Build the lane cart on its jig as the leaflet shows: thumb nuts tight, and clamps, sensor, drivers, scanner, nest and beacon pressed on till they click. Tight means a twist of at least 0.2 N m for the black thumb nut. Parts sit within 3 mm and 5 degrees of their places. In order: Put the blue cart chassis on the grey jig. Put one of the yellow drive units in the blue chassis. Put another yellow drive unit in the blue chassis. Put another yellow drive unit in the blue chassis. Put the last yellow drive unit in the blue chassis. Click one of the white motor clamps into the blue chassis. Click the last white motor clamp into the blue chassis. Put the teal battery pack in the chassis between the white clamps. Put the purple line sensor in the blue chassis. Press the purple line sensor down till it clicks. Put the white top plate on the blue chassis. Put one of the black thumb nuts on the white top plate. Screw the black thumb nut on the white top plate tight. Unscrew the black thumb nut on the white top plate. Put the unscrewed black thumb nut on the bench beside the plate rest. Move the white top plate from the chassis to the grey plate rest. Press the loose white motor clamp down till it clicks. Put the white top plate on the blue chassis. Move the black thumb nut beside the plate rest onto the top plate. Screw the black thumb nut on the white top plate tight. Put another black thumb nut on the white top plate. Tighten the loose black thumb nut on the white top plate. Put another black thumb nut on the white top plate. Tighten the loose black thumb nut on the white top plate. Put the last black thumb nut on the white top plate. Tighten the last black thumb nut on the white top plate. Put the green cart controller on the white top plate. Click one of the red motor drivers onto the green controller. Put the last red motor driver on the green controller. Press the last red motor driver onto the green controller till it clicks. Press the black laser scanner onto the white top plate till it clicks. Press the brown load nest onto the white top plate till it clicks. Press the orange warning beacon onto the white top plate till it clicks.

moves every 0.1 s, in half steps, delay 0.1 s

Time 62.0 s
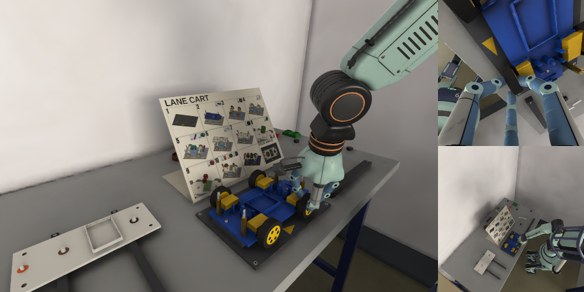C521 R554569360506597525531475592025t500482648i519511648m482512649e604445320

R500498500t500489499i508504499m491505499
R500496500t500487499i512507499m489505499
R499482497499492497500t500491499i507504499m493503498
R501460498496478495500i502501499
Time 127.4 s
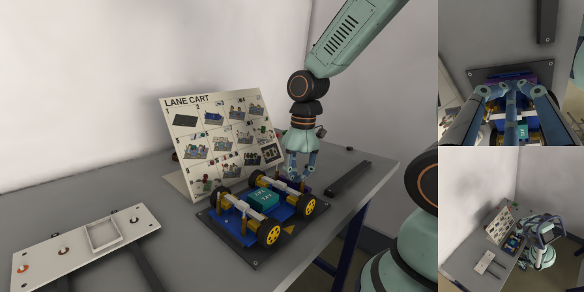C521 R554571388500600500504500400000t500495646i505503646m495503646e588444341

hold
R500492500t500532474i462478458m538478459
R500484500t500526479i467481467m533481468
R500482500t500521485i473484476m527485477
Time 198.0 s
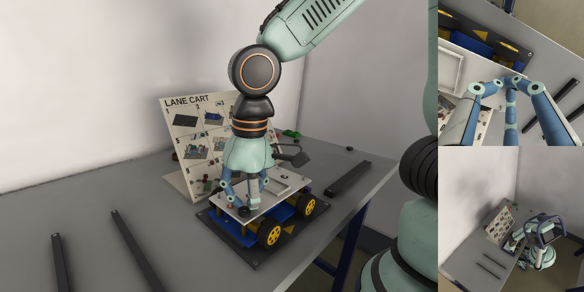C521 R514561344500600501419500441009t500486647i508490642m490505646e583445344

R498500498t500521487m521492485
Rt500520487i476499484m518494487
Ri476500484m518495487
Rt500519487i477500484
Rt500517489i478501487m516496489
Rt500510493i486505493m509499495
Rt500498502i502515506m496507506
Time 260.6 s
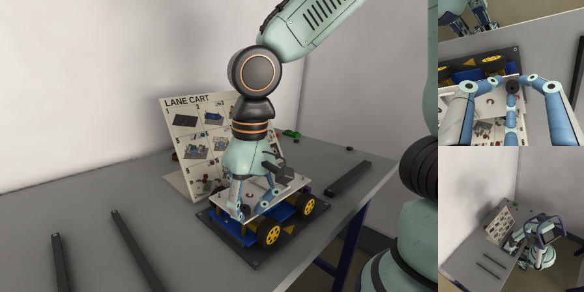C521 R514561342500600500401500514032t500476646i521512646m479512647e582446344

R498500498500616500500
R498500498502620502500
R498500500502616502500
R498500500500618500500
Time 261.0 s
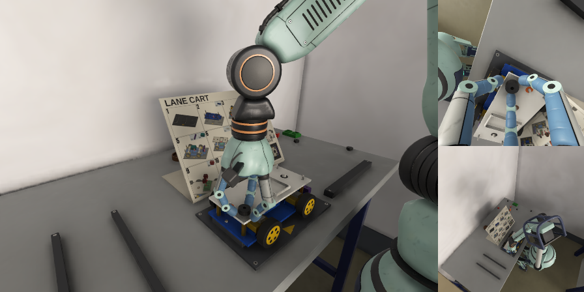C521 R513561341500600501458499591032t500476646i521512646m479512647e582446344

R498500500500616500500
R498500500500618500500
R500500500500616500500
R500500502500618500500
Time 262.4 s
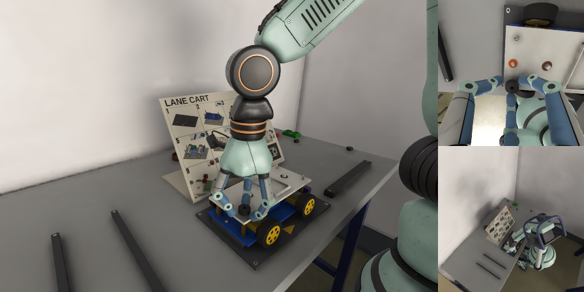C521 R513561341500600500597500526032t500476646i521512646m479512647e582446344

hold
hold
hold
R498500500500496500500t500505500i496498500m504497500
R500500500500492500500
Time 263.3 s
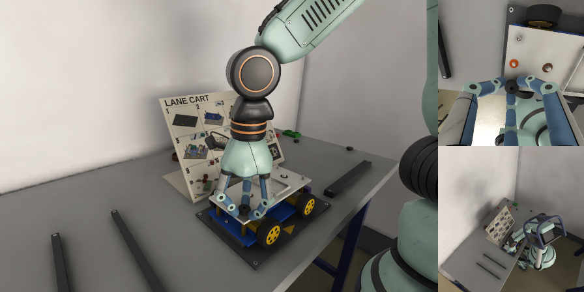C521 R513561341500600500595500532022t500482647i517510647m483509647e582446344

R500500498500440498500t500505497i493495496m508496495
R500500498500402498500t500510494i488491492m515493491
R502500498500386500500t500513493i484489490m518491490
R502500498500382500500
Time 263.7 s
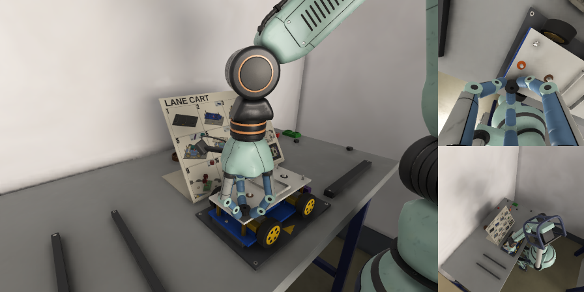C521 R513561341500600501573499569019t500484646i516510646m484508646e581446344

R502498500500382500500m516492491
R502498500498382500500
R502498500498382500500
R502498500500384500500
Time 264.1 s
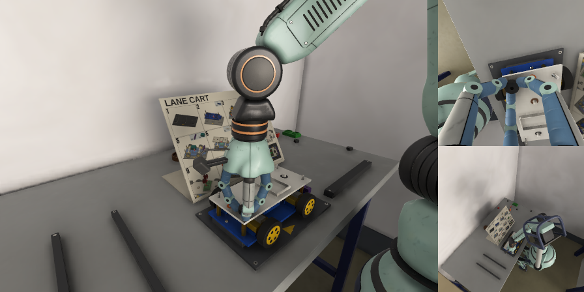C521 R513561341500600500493500600019t500484646i516510646m485508646e582446344

R502498500500384500500
R502498500500384498500
R500498502500384498500
R500498502500382500500
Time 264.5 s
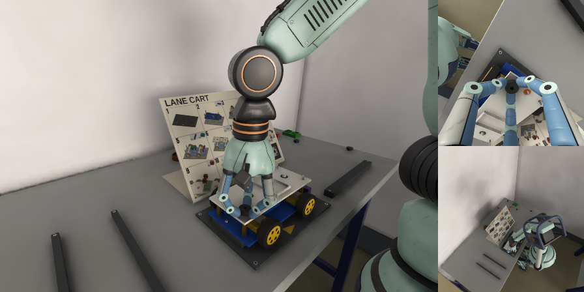C521 R514561341500600500419500558019t500484646i516510646m485508646e582446344

R500498502500382500500
R500498502500382500500
R500498502500384500500
R500498502500382500500
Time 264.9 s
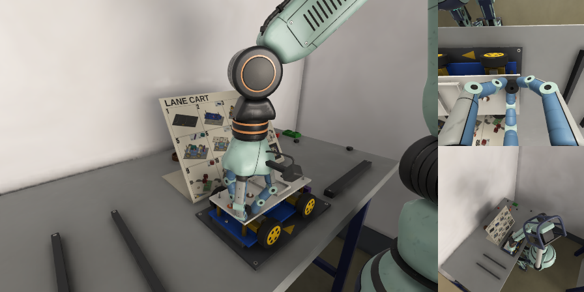C521 R514561342500600500404500474019t500484646i516510646m485508646e582446344

R500498502500382498500
R500498502500386498500
R498498502500382500500
R498498502500382500500
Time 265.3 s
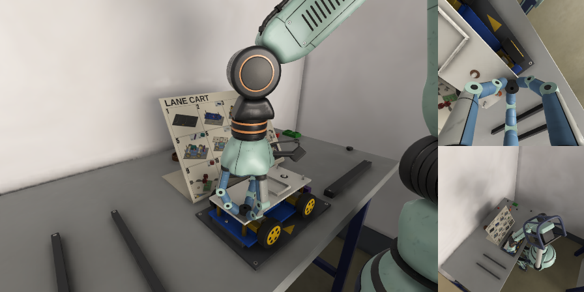C521 R513561342500600500470500405019t500484646i516510646m485508646e582446344

R500498502500384500500
R500498500500382500500
R500498500500384500500
R500498500500384500500t500511495m517493491
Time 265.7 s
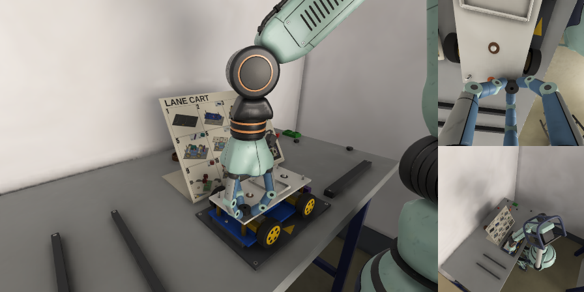C521 R513561342500600500545500411019t500484646i516510646m484508646e582446344

R500498500500382500500
R500498498500392500500
R500498500500430500500
hold
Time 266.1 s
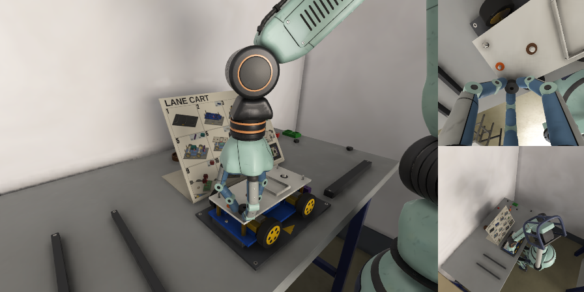C521 R513561342500600500597500476019t500484646i516510646m485508646e582446344

R500498500
hold
hold
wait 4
R500496500500504500500t500506497i492494496m509496496
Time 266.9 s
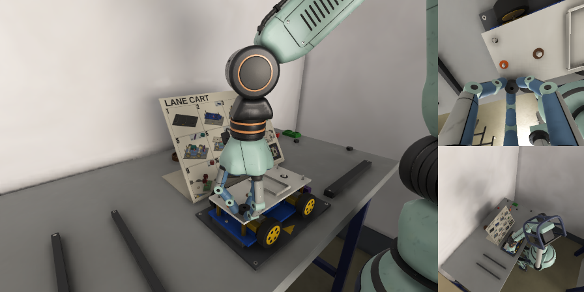C521 R513561342500600500599500486019t500484646i516510646m485509646e582446344

R500496500500508500500t500501500i499500500m501500500
R500498502500512500500t500498500i502501500m498501500
R500498502500522500500t500496500i503502500m496502500
R500498500500560500500t500496499i503502499
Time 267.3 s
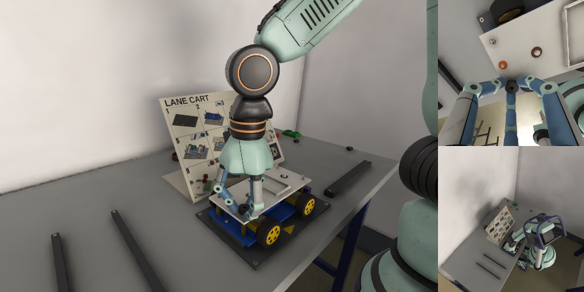C521 R513561342500600500598500478023t500482646i517511646m483510647e582446344

R502500500500596500500t500497500
R502500502500612500500t500497500i501500500
R502500502500618500500m499501500
R502500500500618500500i501500501m499501500
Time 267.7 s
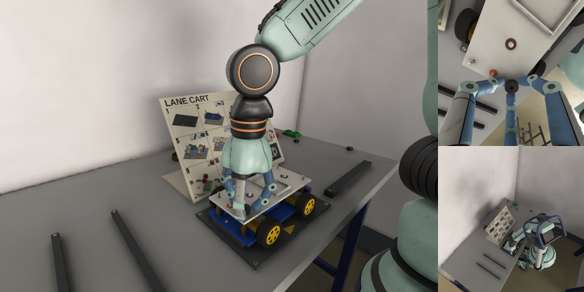C521 R513561342500600500560500420029t500478646i520512646m480511647e582446344

R502500500500618500500
R502500500500620500500t500499501
R502500500500620500500
R502500500500616500500
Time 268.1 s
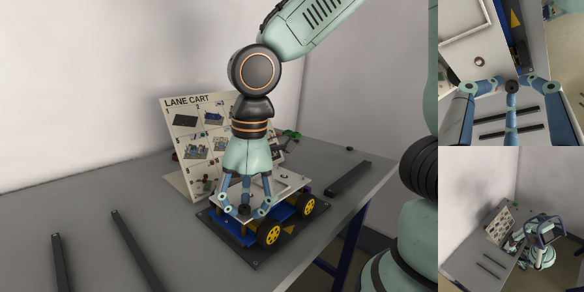C521 R513561342500600500475500403031t500476647i521512647m480512647e583445344

R502500498500618500500
R500500498500618500500
R500500498500616500500
R500500498500618500500
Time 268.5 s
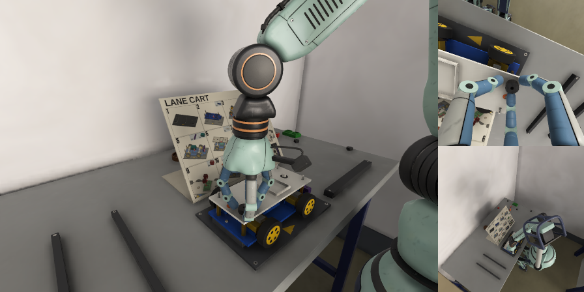C521 R514561342500600500409500459032t500476647i521512647m480512647e583445344

R500500498500616500500
R500500498500616500500
R500500498500616500500
R498500498500616502500
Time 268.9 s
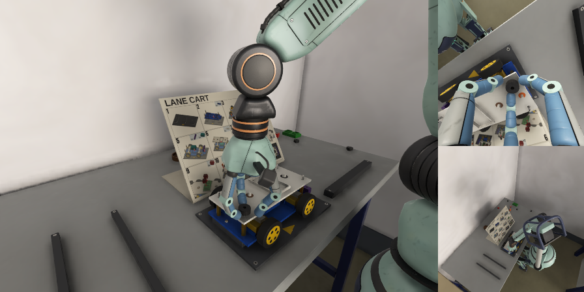C521 R514561341500600501410500544032t500476647i521512647m480512647e583445344

R498500500500618502500
R498500500500620500500
R498500500500620500500
R498500500500618500500
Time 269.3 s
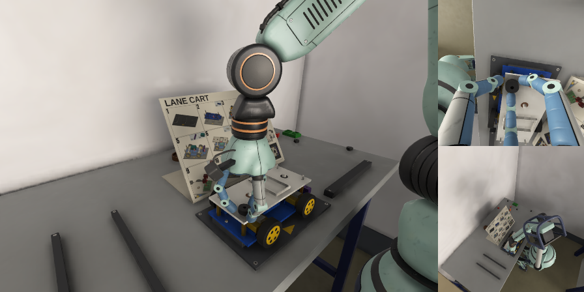C521 R513561341500600500479500598032t500476647i521512647m480512647e582446344

R498500500500616500500
R498500500500616500500
R498500500502618500500
R500500502502618500500
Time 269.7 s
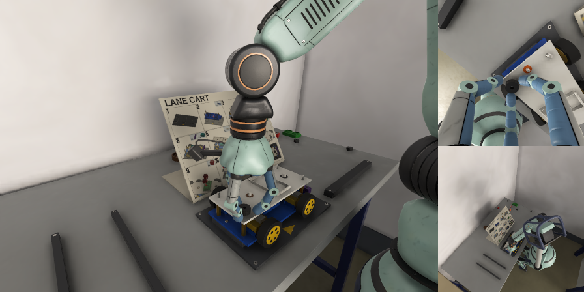C521 R513561341500600500561500579032t500476647i521512647m480512647e582446344

R500500502500610502500
R500500500500566502500
R500500500500526500500
hold
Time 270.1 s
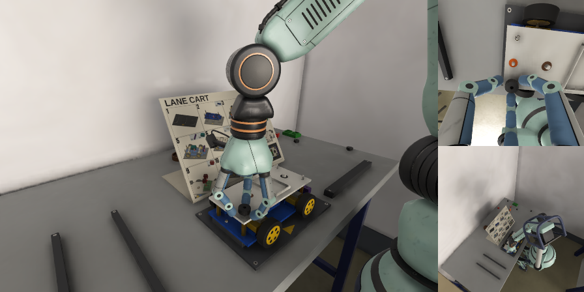C521 R513561341500600500596500526032t500476647i521512647m480512647e582446344

hold
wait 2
R500502500
hold
hold
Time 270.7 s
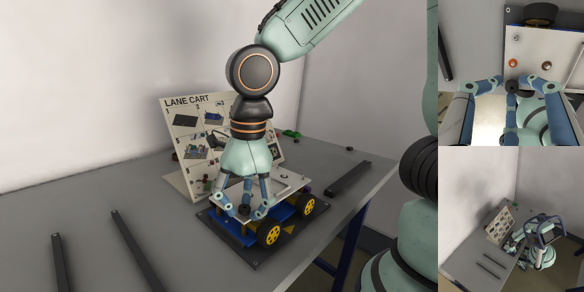C521 R513561341500600500597500526032t500476647i521512647m480512647e582446344

hold
R500500500500496500500t500506500i496497500m505497500
R500500500500492500500
R500500500500490500500t500506500i495497500
R500500500500490500500t500506500i495498500m505497500
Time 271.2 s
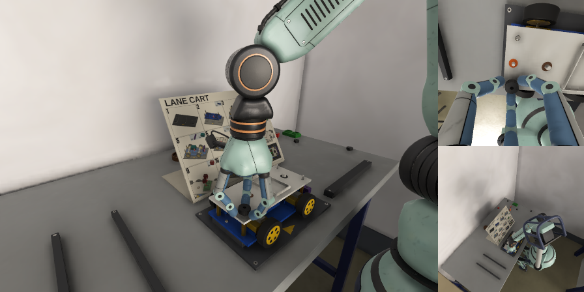C521 R513561341500600500596500529025t500480647i518510647m483510647e582446344

R500500500500488500500t500506500i499500500m501500500
R500500498500478500500t500504498i495497497m505497497
R502502498500440500500t500508495i489493493m512493493
R502502498500402500500t500512493i483489490m518490490
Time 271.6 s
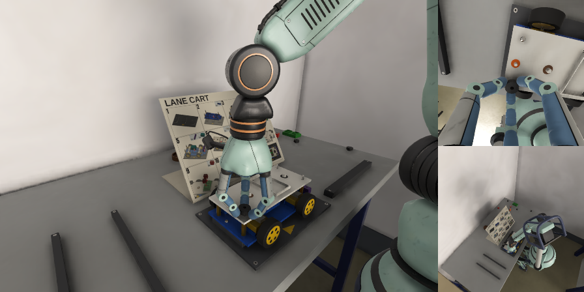C521 R513561341500600500592500540021t500484648i517511647m483509647e582446344

R502500498500386500500t500513493
R502498498500384500500m517492491
R502498498500384500500
R502498500500384500500
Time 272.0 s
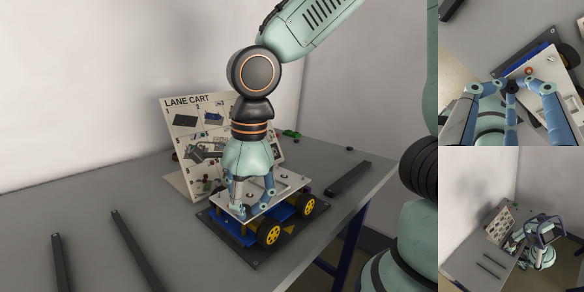C521 R513561341500600500535500594019t500484646i516510646m485509646e582446344

R502498500500384500500
R502498500500384500500
R500498502500384498500
R500498502500386498500
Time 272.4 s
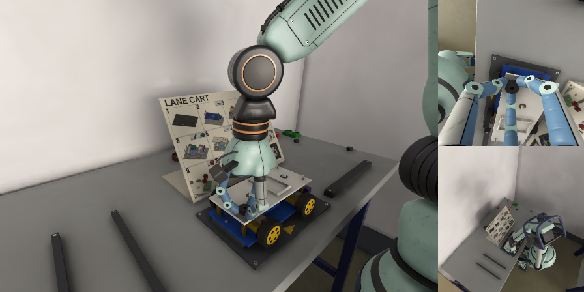C521 R514561341500600500450500587019t500484646i516510646m485509646e583445344

R500498502500382500500
R502498502500382500500
R500498502500384500500
R500498502500384498500
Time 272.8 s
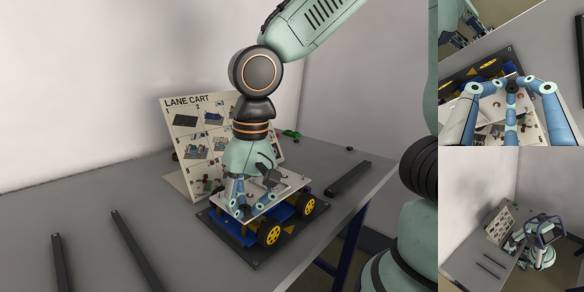C521 R514561342500600500401500517019t500484646i516510646m485509646e583445344

R500500502500382498500
R500500502500386500500
R500500502500384500500
R498500500500382498500
